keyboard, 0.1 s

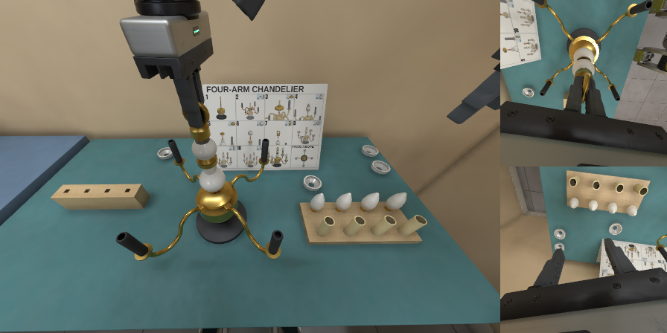R 351 120 244, 8 98 20, -94 14 -32, 64. L -84 135 242, 0 100 0, -13 0 -99, 8. Base. Head 0 46. Camera 475, 0 72 70, 100 0 0

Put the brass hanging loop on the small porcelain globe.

L> d1 w1 x8
